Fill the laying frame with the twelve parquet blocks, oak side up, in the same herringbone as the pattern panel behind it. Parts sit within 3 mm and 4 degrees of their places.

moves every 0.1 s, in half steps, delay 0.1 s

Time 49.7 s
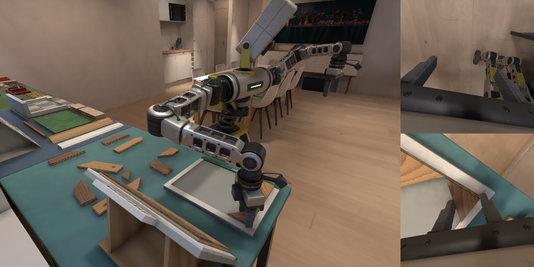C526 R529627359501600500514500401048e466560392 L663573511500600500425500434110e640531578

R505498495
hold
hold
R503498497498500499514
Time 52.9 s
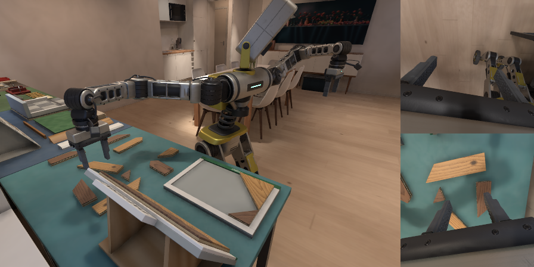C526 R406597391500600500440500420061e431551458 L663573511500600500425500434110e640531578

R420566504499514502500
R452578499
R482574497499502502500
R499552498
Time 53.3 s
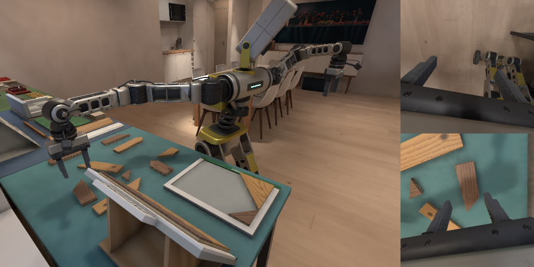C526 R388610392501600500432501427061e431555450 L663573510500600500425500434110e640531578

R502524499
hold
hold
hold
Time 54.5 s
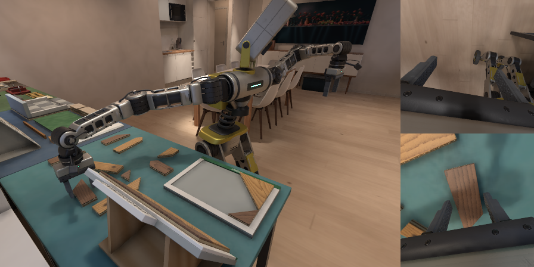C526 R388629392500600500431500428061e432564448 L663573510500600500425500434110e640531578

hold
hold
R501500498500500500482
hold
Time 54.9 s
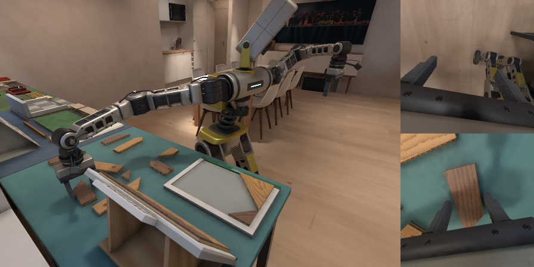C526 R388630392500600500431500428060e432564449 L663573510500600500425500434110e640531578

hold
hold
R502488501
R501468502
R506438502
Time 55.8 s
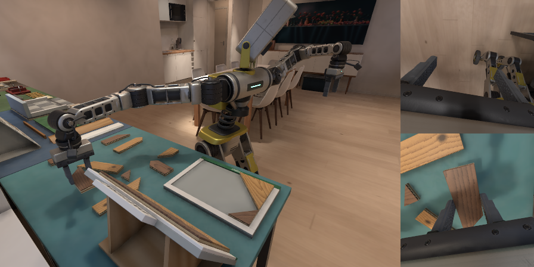C526 R392611391500600500433500426049e431556452 L663573510500600500425500434110e640531578

R600442485498476499500
R620474486498476499500
R632494490498478499500e500506521
R636504491500478500500e500512508
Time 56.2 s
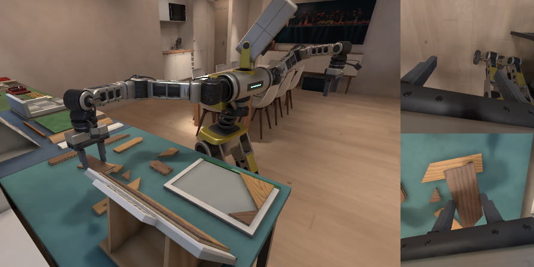C526 R412597389498600498445497416049e431551459 L663573510500600500425500434110e640531578

R632506488499476498500
R632506490499476498500
R633504494498476499500
R634502499498476499500e499508468
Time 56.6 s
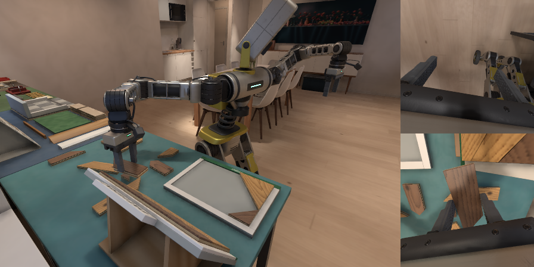C526 R439598386498600497460496408049e431552459 L663573510500600500425500434110e640531578

R632500502498476499500
R632500502499476498500
R634500499499476498500
R633500492498476499500e515502402
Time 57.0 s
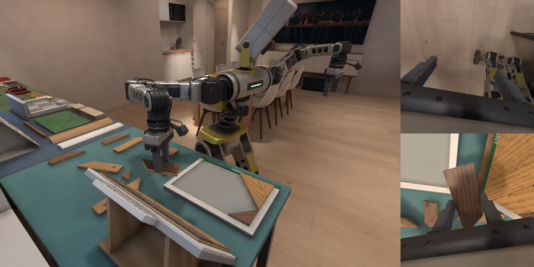C526 R467598387498600495477495403049e431552451 L663573510500600500425500434110e640531578

R633500486498476499500e524506388
R632498475498478499500e538506374
R629494464498478499500e557504366
R622506458498476499500
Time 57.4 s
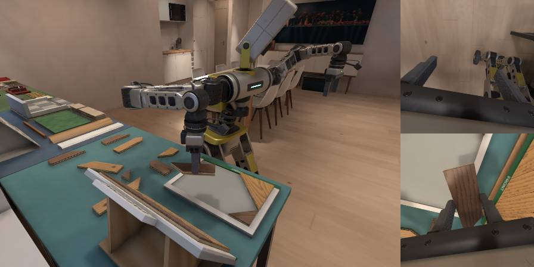C526 R495598384499600494494494400049e436552427 L663573510500600500425500434110e640531578

R614526458499476498500
R593556464497480497500
R562586474498486499500
R532594484498492499500
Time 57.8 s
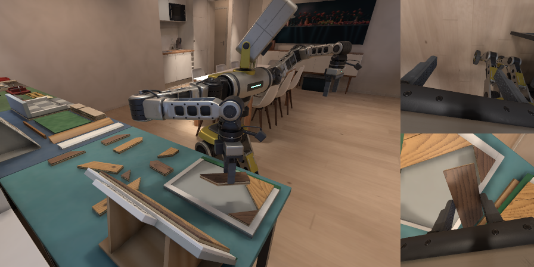C526 R519603375501600493510493401049e451554404 L663573510500600500425500434110e640531578

R512582493
R502554501499498498500
R498524501
hold
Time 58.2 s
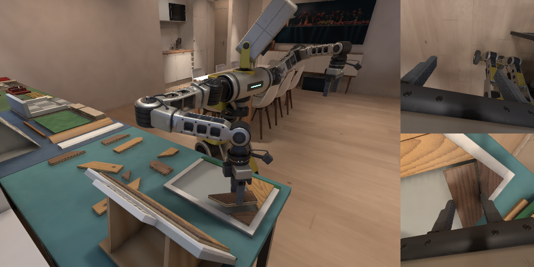C526 R524620373501600492514492401049e455556400 L663573510500600500425500434110e640531578

hold
hold
R498514499
R498526499
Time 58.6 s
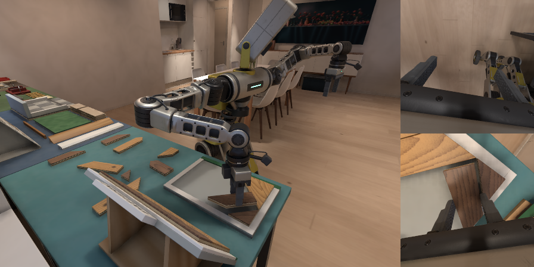C526 R523621373502600492514492401049e455556401 L663573510500600500425500434110e640531578

R501528498
R503518497
R505510491
R507504490
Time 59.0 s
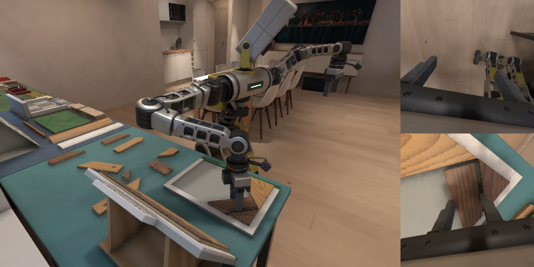C526 R524626373502600492514492401049e455557400 L663573510500600500425500434110e640531578

R505502491
hold
hold
R501500498498500501515
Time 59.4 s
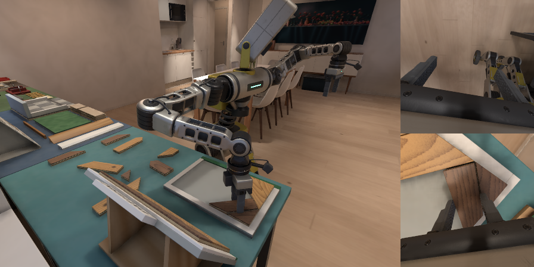C526 R524626372502600493514492401049e457557399 L663573511500600500425500434110e640531578

R501500498498500501513
hold
hold
R498500499
R500502492
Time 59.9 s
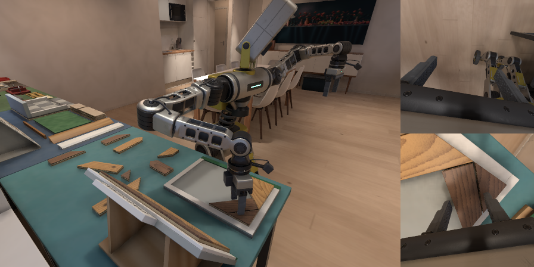C526 R525626371501600491514491401062e457558399 L663573510500600500425500434110e640531578

R502502486
R503500488
R501492496
R495464503
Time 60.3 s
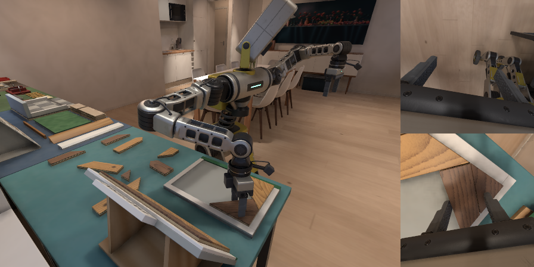C526 R525627370501600492514492401062e458558398 L663573510500600500425500434110e640531578

R488434507500498500500
R471412513500490500500
R452404515502484501500
R423412513504480501500
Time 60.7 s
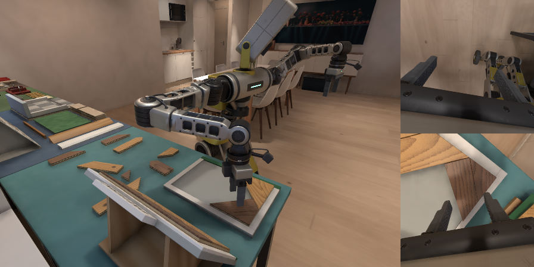C526 R522614371501600491517491402062e454555401 L663573510500600500425500434110e640531578

R403430512504476501500e437486576
R385452517504474501500e436496592
R377470521504476501500
R374484525504476501500
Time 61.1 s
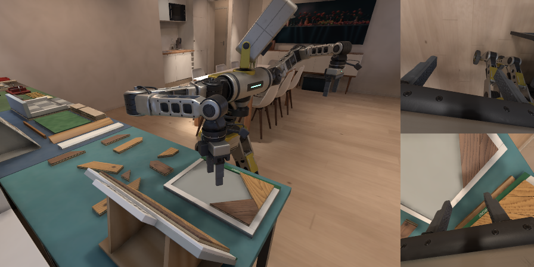C526 R502599374502600494533493406062e441552417 L663573510500600500425500434110e640531578

R374492526501474502500
R376498525501474502500e472502598
R379500524503476503500e483508582
R377500521503476503500e490504572
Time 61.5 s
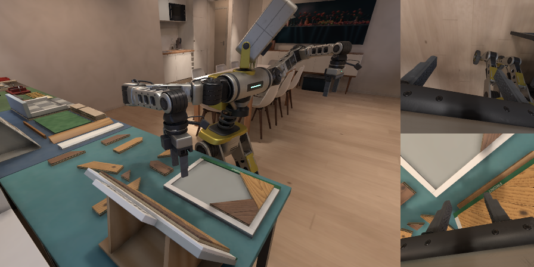C526 R476596379503600495550495413062e433552440 L663573511500600500425500434110e640531578

R373500522503474503500e493502567
R373500522503474503500e497502555
R375504523503474503500e499502546
R378516519501474502500e500504535
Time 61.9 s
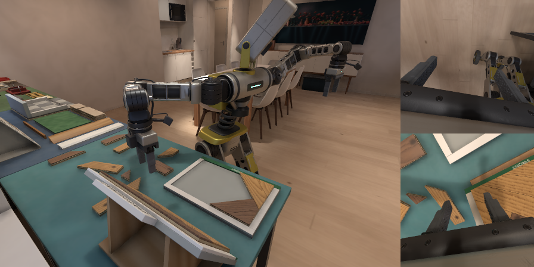C526 R449596384502600498564497424062e431553454 L663573511500600500425500434110e640531578

R385532517501476504500e501508527
R411558512501480504500e498512514
R441580508501484502500e502522509
R472578502
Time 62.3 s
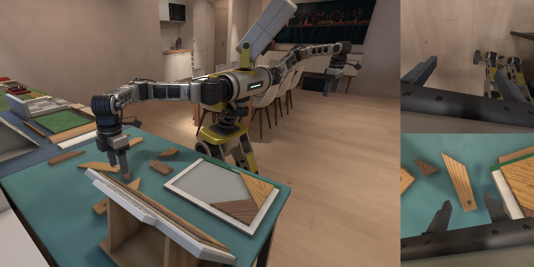C526 R426604388501600500576499435062e431555460 L663573511500600500425500434110e640531578

R492564500499496502500
R500536500
hold
hold
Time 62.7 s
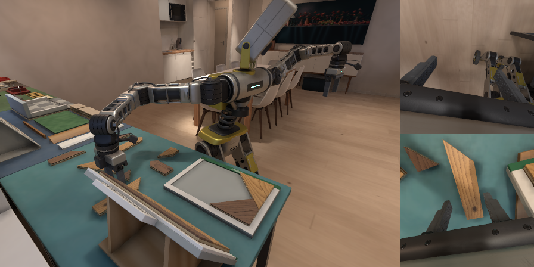C526 R422617389500600500579500439062e431558460 L663573510500600500425500434110e640531578

hold
R498522499
R498544499
R501552498e501520496
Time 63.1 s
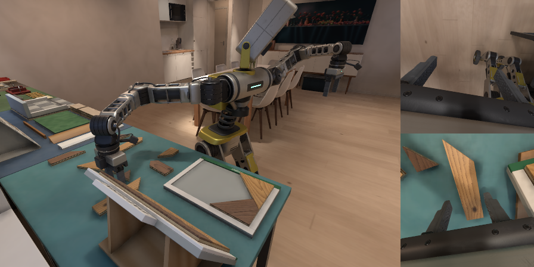C526 R422618389500600500579500439062e431558460 L663573511500600500425500434110e640531578

R503546497e502522494
R503536497
R502524499
R500512500
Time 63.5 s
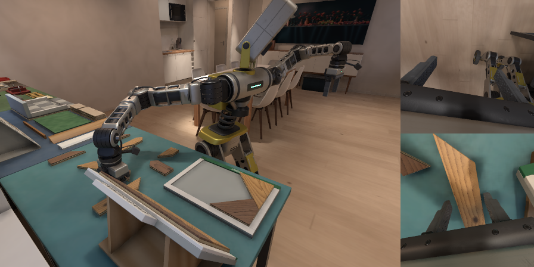C526 R422628388500600500579500439062e432562459 L663573510500600500425500434110e640531578

R500504500
hold
hold
R500500500500500500482
